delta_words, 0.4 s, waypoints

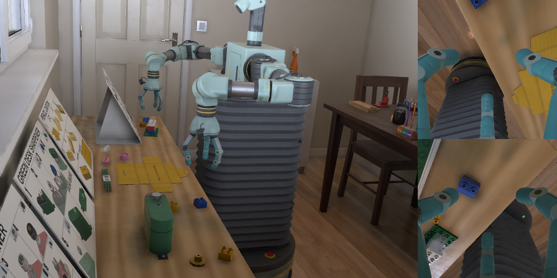R -250 520 2226, 1 100 0, 94 -1 34, 76, tips 0 -46 147, 40 23 147, -40 23 147. L 16 478 1347, 0 100 0, -94 0 -35, 76, tips 0 46 147, 39 -23 147, -40 -23 146. Base. Camera 598, 2 29 96, 100 -7 0

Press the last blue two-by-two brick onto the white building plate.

R right 0 open 1t500500501i500500500m500500500 L right 18 down 59 near 88 ccw 4 open 1t500500500i500500500m501501501 B500500500
